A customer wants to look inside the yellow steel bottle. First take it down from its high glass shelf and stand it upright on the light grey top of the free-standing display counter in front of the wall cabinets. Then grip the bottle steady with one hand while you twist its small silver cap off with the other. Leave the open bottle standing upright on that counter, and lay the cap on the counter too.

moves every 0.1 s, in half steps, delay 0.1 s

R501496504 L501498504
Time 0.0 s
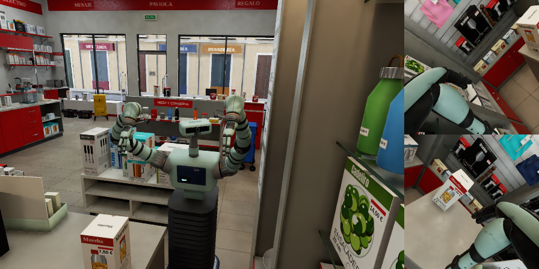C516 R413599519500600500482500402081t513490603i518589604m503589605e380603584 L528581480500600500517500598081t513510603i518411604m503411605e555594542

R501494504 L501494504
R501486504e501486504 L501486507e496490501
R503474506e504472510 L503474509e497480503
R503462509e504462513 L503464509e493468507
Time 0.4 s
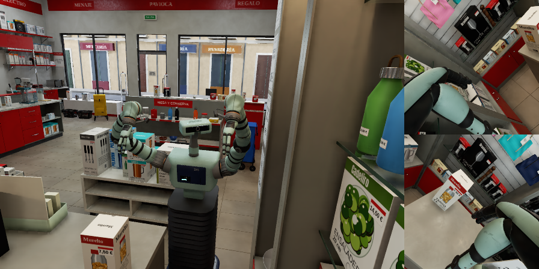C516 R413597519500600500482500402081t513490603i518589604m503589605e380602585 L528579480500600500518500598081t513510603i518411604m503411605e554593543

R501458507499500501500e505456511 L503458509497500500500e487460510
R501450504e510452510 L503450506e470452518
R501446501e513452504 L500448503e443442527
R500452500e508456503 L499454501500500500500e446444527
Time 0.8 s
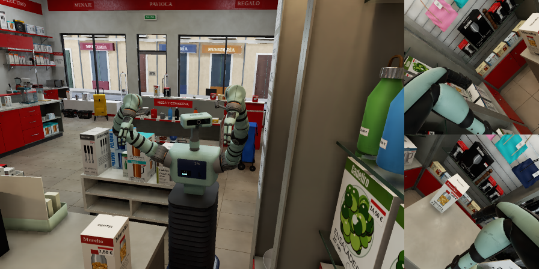C516 R414586521500600499483499402081t513490603i518589604m503589605e382592588 L529568481500600499518501598081t513510603i518411604m503411605e551584546

R500460500e504460504 L499460501e467450521
R501460501e503458506 L501460501e480454517
R503456503e504456507 L503452506e487452515
R503454503e506456506 L504444513497500500500e498454513
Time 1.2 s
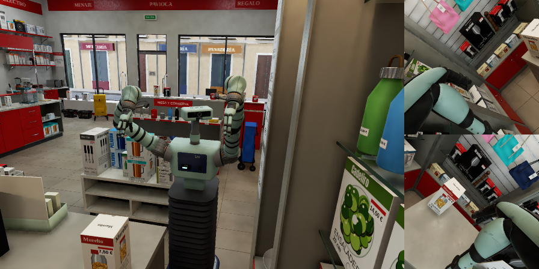C516 R413577520500600500482500402081t513490603i518589604m503589605e384581589 L528559481500600499518501598081t513510603i518411604m503411605e542571551

R503454503e504456504 L505440517e504454513
R501454501e506456503 L507440519499500501500e504452513
R501456501e504456501 L505440517499500501500e503452511
R503454500e506454503 L504436516499500499500e501452513
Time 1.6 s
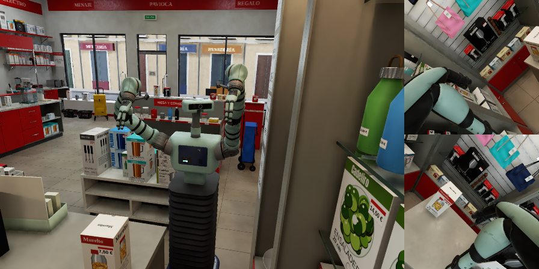C516 R413567520500600500482500402081t513490603i518589604m503589605e385571591 L529546485499600497518503598081t513510603i518411604m503411605e542560555

R501454501e506454503 L503438514499500499500e503452511
R500454500e504456501 L503440514500500500500e501452510
R500456500e503456500 L504444513e501454507
R501456501e501456501 L504446510500500500500e503454506
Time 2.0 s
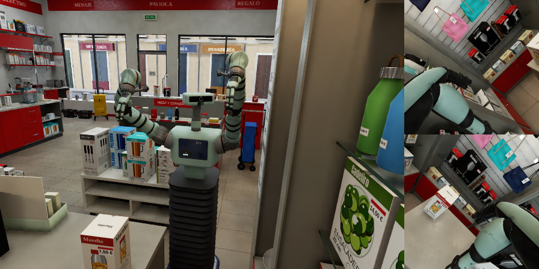C516 R413557520500600500482500402081t513490603i518589604m503589605e386561592 L529534488499600494517506598081t513510603i518411604m503411605e542549558

R503456503e503456500 L503444509e503454506
R501454501e503456500 L503444509e500454506
R501454501e503456500 L503448506e500456503
R501460501501500499500e500458500 L501454504e504460499
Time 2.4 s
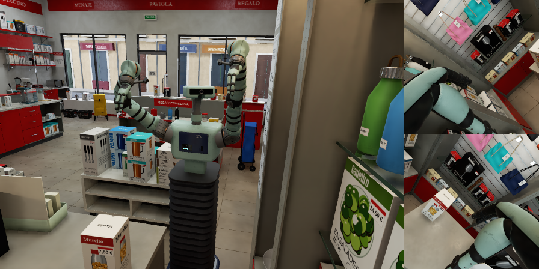C516 R413548519500600500482500402081t513490603i518589604m503589605e386550592 L530522489499600493517507598081t513510603i518411604m503411605e543538559

R501466501e497462500 L503462503e521470485
R501474501e497472500 L501472501e529482481
R504484501e500484500 L504484501499500501500e516490490
Le503500497
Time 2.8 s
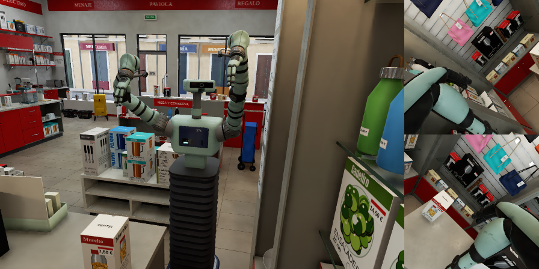C516 R413542519500600500482500402081t513490603i518589604m503589605e385542592 L529515489499600494517506598081t513510603i518411604m503411605e546530557

R501494504 Le496502501
Le496500501
Le497498500
Le499498499
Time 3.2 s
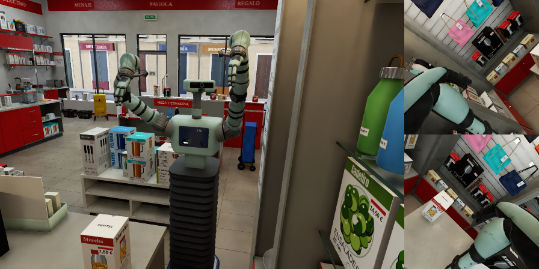C516 R413541519500600500482500402081t513490603i518589604m503589605e386542593 L530515489499600494518506598081t513510603i518411604m503411605e547531557

Le500500497
Le500500497
L503498500499498501500
L504492493494492503500
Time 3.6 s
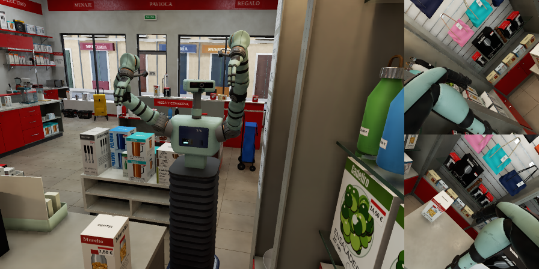C516 R413541519500600500482500402081t513490603i518589604m503589605e386542593 L530515489499600494517506598081t513510603i518411604m503411605e547531557

L507488487487486504500
L507484482480482505500
L513482476479478507500
L516480476477476508500
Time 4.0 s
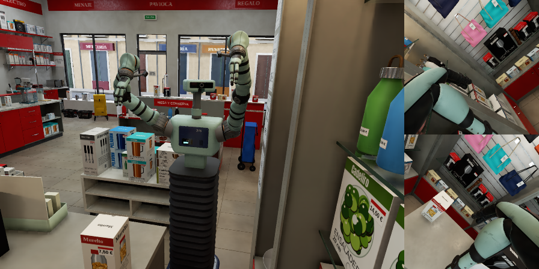C516 R413541519500600500482500402081t513490603i518589604m503589605e386541593 L531513485497598483505517598081t513510603i518411604m503411605e551532555

L516478476476476509500
L517476478476476509500
L517476481474476508500
L520474483474474508500
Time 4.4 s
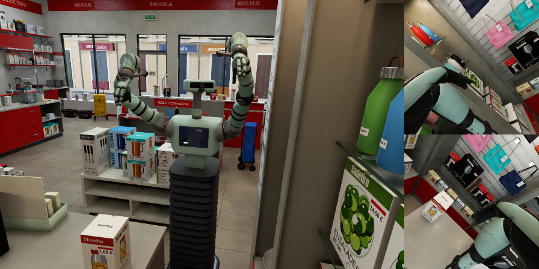C516 R413541519500600500482500402081t513490603i518589604m503589605e386541593 L534508478495594465486534593081t513510603i518411604m503410605e555534554

L523474486476476509500
L526474489474476508500
L526474492474474508500
L528474495476474509500
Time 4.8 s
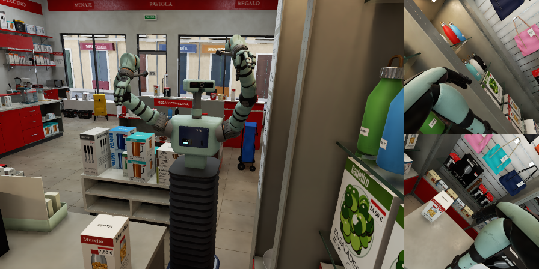C516 R413541519500600500482500402081t513490603i518589604m503589605e386541593 L539503474498585447466549580081t513510603i518411604m503410605e559535553

L527474496476476509500
L528474500476476507500
L530474505476474507500
L530474508476474509500
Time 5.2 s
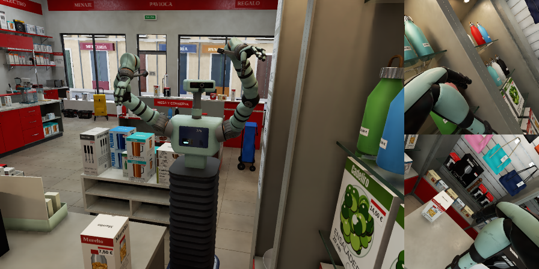C516 R413541519500600500482500402081t513490603i518589604m503589605e386541593 L545497472505574433449560562081t513510603i518411604m503410605e562536553

L530474510476476509500e510496507
R501498504 L529476513476474507500
L529476516476474507500
L529478519477476508500
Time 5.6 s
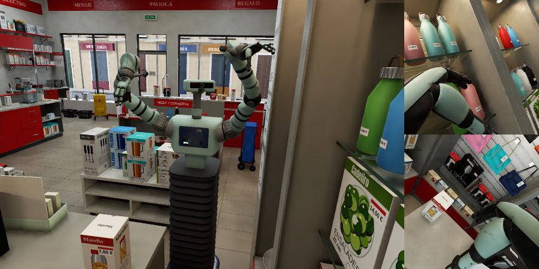C516 R413541519500600500482500402081t513490603i518589604m503589605e386542593 L552492474515561422435565538081t513510603i518411604m503410605e565535555

L527482519479478507500
L522484517481482507500
L517488514486486505500
hold
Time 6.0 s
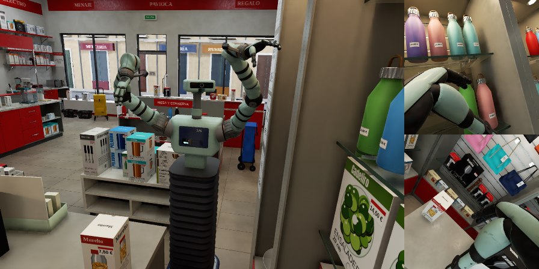C516 R413541519500600500482500402081t513490603i518589604m503589605e386542593 L558488477524549416427566518081t513510603i518411604m503410605e567536555

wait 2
L501496504
hold
Le495508489
L500496503e486522471
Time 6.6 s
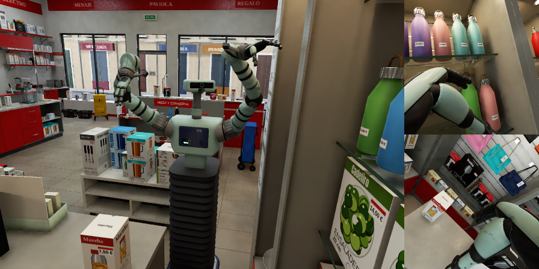C516 R413541519500600500482500402081t513490603i518589604m503589605e386542593 L558488477525548416426566515081t513510603i518411604m503410605e567536555

Le481532463
Le475534463
Le471532467
Le468530470
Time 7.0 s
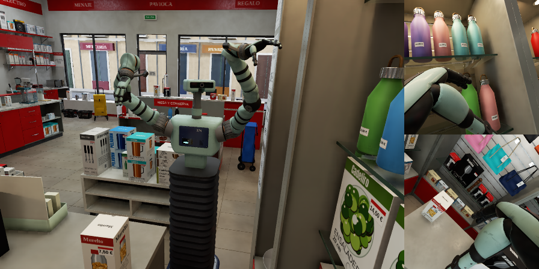C516 R413541519500600500482500402081t513490603i518589604m503589605e386541593 L558487477525548416426566516081t513510603i518411604m503410605e563541548

Le464528471
Le459526475
Le456524481
Le454522484
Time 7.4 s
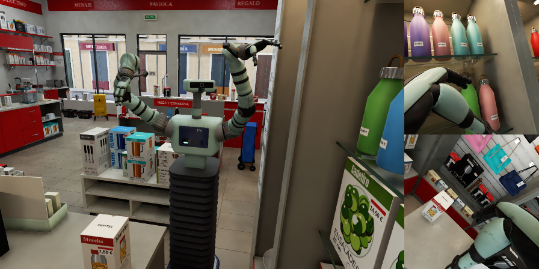C516 R413541519500600500482500402081t513490603i518589604m503589605e385541593 L558487477525549416426565516081t513510603i518411604m503410605e556547542

Le452518488
Le453514492
L501498504e462510495
hold
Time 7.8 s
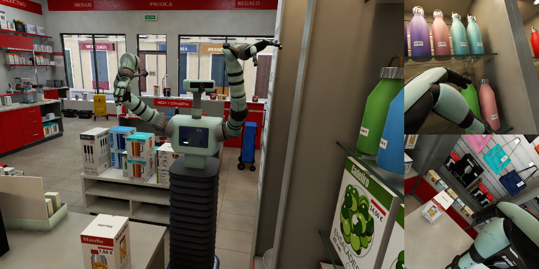C516 R413541519500600500482500402081t513490603i518589604m503589605e386541593 L558488477525549416426565516081t513510603i518411604m503410605e546551539

hold
hold
hold
L518496510494492503500
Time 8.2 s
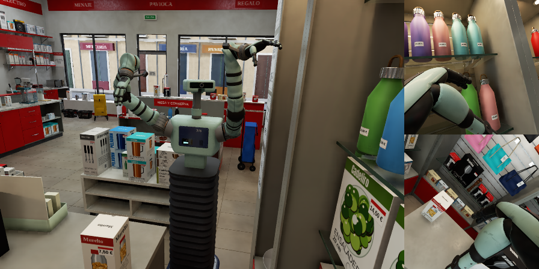C516 R413541519500600500482500402081t513490603i518589604m503589605e386541593 L558488477525548416426566516081t513510603i518411604m503410605e543552539

L536492518487486504500
L549492522483482505500
L559492526479478507500
L566492531476476509500
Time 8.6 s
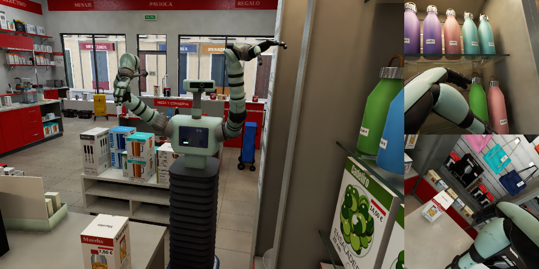C516 R413541519500600500482500402081t513490603i518589604m503589605e386542593 L565486480532542415424564504081t513510603i518411604m503410605e546554538

L567494535476474509500
L566496537476474507500
L563498539474474508500
L562500541476474509500
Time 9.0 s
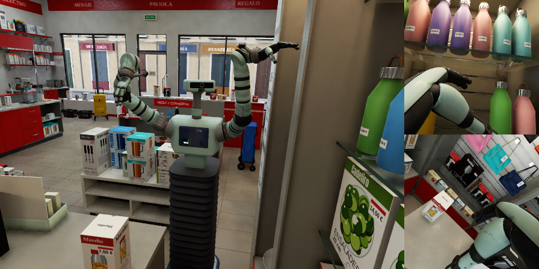C516 R413541519500600500482500402081t513490603i518589604m503589605e386542593 L580485487545529416421558478081t513510603i518411604m503410605e553558536

L561502544476472509500
L557504545476472509500
L556506546474474508500
L553510546474474508500e531516498
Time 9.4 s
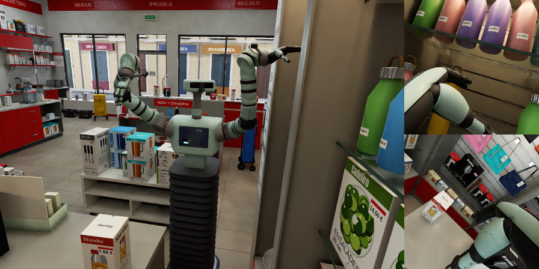C516 R413541519500600500482500402081t513490603i518589604m503589605e386542593 L593486496560517422425545452081t513510603i518411604m503410605e558561535

L553512549476472509500e531514501
L550514549476472509500
L547516549477474508500
L544518549477474508500
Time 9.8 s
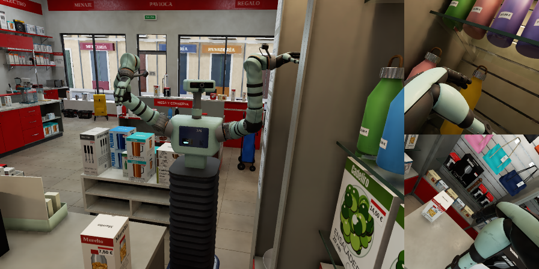C516 R413541519500600500482500402081t513490603i518589604m503589605e386542593 L605489506574508433434530431081t513510603i518411604m503410605e565565535

L542520549476474509500
L537522547476474509500
L535522544477476508500
L526518539481480507500
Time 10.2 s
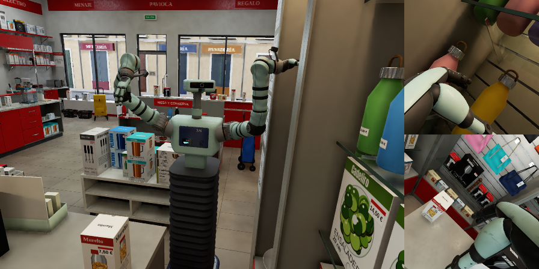C516 R413541519500600500482500402081t513490603i518589604m503589605e386542593 L615493517585502447447512416081t513510603i518411604m503410605e569568535

L519514531486484505500
L511508520493490504500
hold
hold
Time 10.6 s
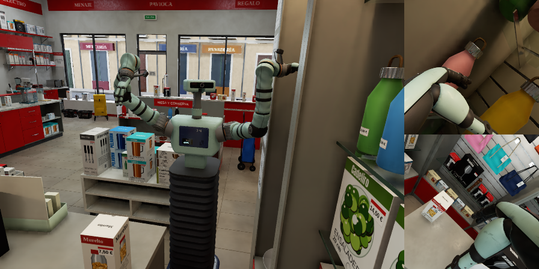C516 R414541519500600500482500402081t513490603i518589604m503589605e386542593 L619497523590500457457500410081t513510603i518411604m503410605e571570535

hold
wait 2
L500496506
L501494507
hold
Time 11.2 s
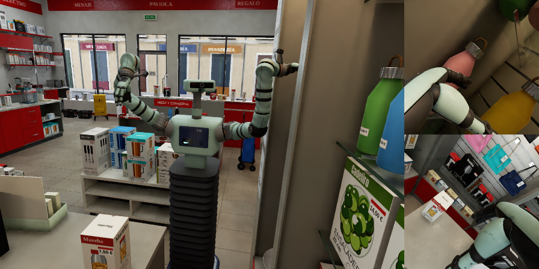C516 R413541519500600500482500402081t513490603i518589604m503589605e386541593 L619497523591500457457501409081t513510603i518411604m503410605e571570535

hold
L520500492
L539504479
L554506473e522498509
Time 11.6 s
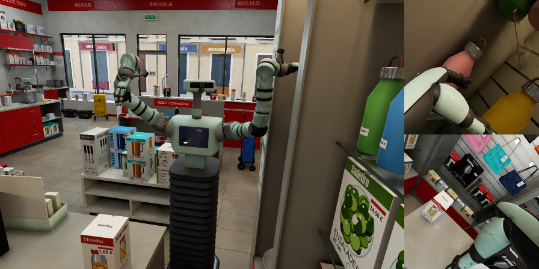C516 R413541519500600500482500402081t513490603i518589604m503589605e386541593 L621497523591500457457500409081t513510603i518411604m503410605e572570535

L564504469e527490513
L564502471e525486515
L557500476
L547498480
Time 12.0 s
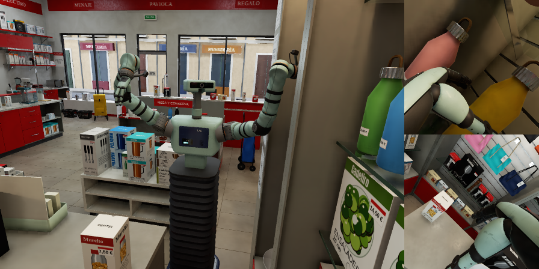C516 R414541519500600500482500402081t513490603i518589604m503589605e386542593 L634498515591500458458500409081t513510603i518411604m503410605e577568538

L538496485
L527496491
L519496493t500498501i500502501m500503500
L510496496t500492501i500508501m500508500
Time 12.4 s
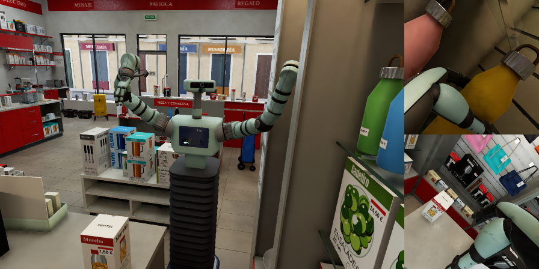C516 R414541519500600500482500402081t513490603i518589604m503589605e386542593 L644498511591500458458500409081t513510603i518411604m503410605e579564540

L504496501t500489501i500511501m500512500
Lt500488500i500512500m500512500
L500498503t500488500i500511500m500512500
Lt500492500i500499500m500507500
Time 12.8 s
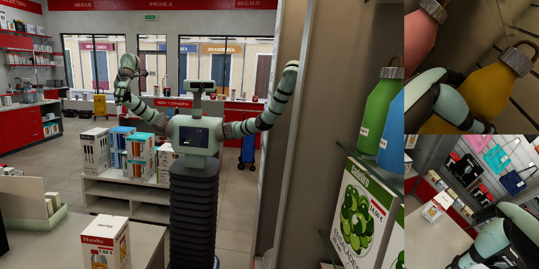C516 R414541519500600500482500402081t513490603i518589604m503589605e386542593 L645498510591500458458500409065t513500605i518422605m504422605e580563541

Lt500486501i500507501m500503500
L497496503t501471497i499518499m500508499
Lt502461492i499528497m500514498
L496494504t502462492
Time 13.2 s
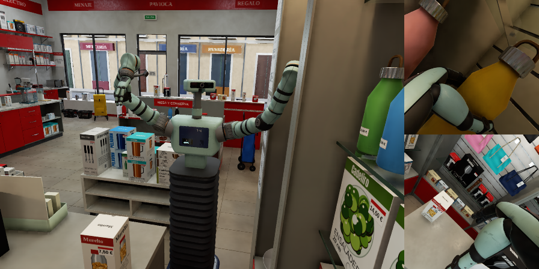C516 R414541519500600500482500402081t513490603i518589604m503589605e386542593 L645498510591500458458500409060t513495605i518423606m503423605e580563541

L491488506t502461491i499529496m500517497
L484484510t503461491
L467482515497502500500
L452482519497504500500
